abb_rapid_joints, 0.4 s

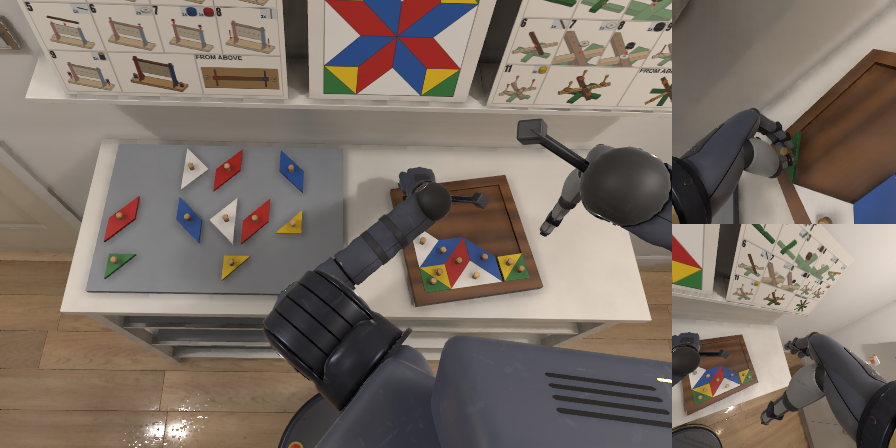R joints 116 6 -84 104 -99 98 -83, 433 86 465, 0 0 -100, 100 0 0, 96, tips 15 -12 123, 21 106 124, 4 106 125, -13 107 122, -28 104 102. L joints 7 17 -10 101 -10 -81 50, 517 313 49, 0 0 -100, -78 -63 0, 6, tips 15 -35 124, 24 -54 125, 6 -58 126, -9 -40 63, -21 -39 57. Torso joints 834. Base. Camera -24 141 1057, 33 25 -91, 65 -76 3
T_ROB_R: MoveAbsJ [116.0,5.5,-83.7,103.9,-99.4,97.6,-82.8], vmax, fine, tool0;
T_ROB_R: g_MoveTo 96.0;
T_ROB_R: Set_thumb [14.9,-12.0,123.1];
T_ROB_R: Set_index [21.1,105.6,124.2];
T_ROB_R: Set_middle [3.9,106.2,125.3];
T_ROB_R: Set_ring [-12.6,106.7,121.6];
T_ROB_R: Set_little [-28.2,104.3,102.2];
T_ROB_L: MoveAbsJ [6.9,17.3,-9.5,101.3,-10.0,-80.9,50.4], vmax, fine, tool0;
T_ROB_L: g_MoveTo 5.5;
T_ROB_L: Set_thumb [15.1,-35.1,124.2];
T_ROB_L: Set_index [23.7,-53.8,124.6];
T_ROB_L: Set_middle [6.1,-57.5,126.2];
T_ROB_L: Set_ring [-9.4,-40.2,62.7];
T_ROB_L: Set_little [-21.2,-39.3,56.7];
Set_torso [834.0];
Set_base [0.0,0.0,0.0];

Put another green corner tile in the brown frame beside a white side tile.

T_ROB_L: MoveAbsJ [6.8,17.1,-9.6,99.4,-10.2,-78.9,50.8], vmax, fine, tool0;
T_ROB_L: g_MoveTo 0.0;
T_ROB_L: Set_thumb [13.9,-39.2,122.9];
T_ROB_L: Set_index [23.7,-53.7,124.5];
T_ROB_L: Set_middle [6.7,-54.0,125.3];
T_ROB_L: Set_ring [-9.5,-40.3,62.6];
T_ROB_L: Set_little [-20.8,-39.3,57.1];
Set_base [0.0,0.1,0.0];
